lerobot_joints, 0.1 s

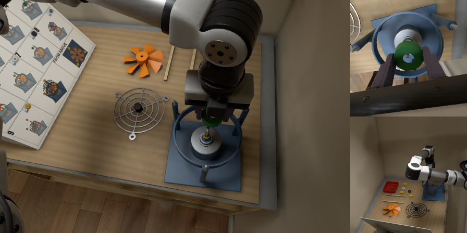R joints -13 106 88 125 76 82 -106, 484 -305 188, 1 0 -100, -11 -99 0, 46. Torso joints 669. Base. Camera 274 -255 605, 44 7 -90, 2 -100 -6
{"j1.pos": -12.5, "j2.pos": 106.4, "j3.pos": 88.2, "j4.pos": 125.2, "j5.pos": 75.8, "j6.pos": 82.1, "j7.pos": -105.6, "grip.pos": 42, "t1.pos": 669.2, "forward.pos": 0.0, "left.pos": 0.0, "turn_left.pos": 0.0}

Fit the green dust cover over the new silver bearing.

{"j1.pos": -12.8, "j2.pos": 106.0, "j3.pos": 89.0, "j4.pos": 128.0, "j5.pos": 76.5, "j6.pos": 81.0, "j7.pos": -108.0, "grip.pos": 33, "t1.pos": 669.2, "forward.pos": 0.1, "left.pos": 0.0, "turn_left.pos": 0.0}
